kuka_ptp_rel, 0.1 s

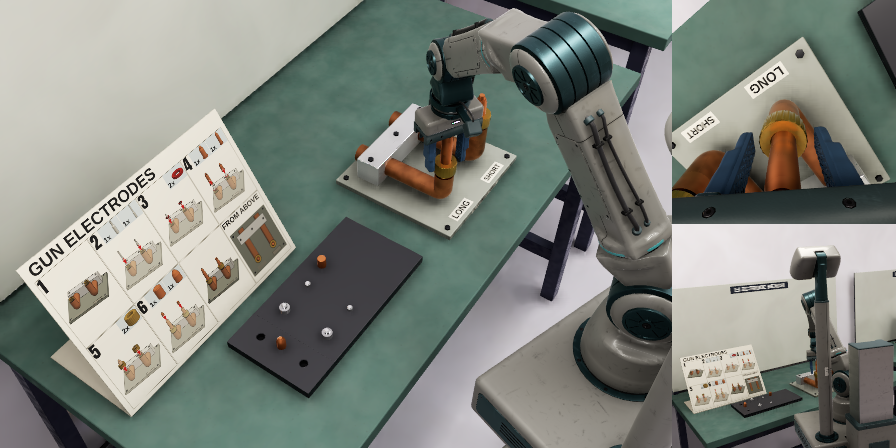R joints -31 27 -40 112 22 50 171, 515 -12 941, -1 -1 -100, 19 98 -1, 52. Torso joints 486. Camera -264 745 1979, 55 -37 -75, -58 -82 -3

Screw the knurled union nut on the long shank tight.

PTP_REL {A1 2.23, A2 -0.89, A3 2.73, A4 0.27, A5 -1.44, A6 -0.72, A7 -10.16}
